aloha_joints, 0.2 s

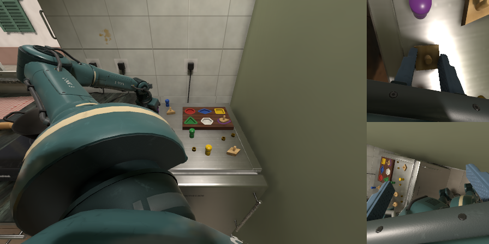R joints 31 132 44 97 -27 99 -126, 187 -237 580, 60 31 -74, -2 -92 -40, 110. L joints 55 115 -87 92 -80 41 15, 242 699 34, 28 21 -94, 62 -79 0, 32. Torso joints 378. Base. Head 60 38. Camera 72 75 469, 39 68 -62, 87 -50 0
[0.959, 2.014, -1.520, 1.606, -1.403, 0.715, 0.258, 0.29, 0.533, 2.299, 0.774, 1.685, -0.479, 1.720, -2.192, 1.00, 0.378, 0.000, 0.000, 0.000, 1.048, 0.664]

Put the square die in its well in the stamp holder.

[0.959, 2.014, -1.520, 1.605, -1.403, 0.715, 0.258, 0.00, 0.533, 2.299, 0.774, 1.685, -0.479, 1.720, -2.192, 1.00, 0.378, 0.000, 0.000, 0.000, 1.047, 0.665]
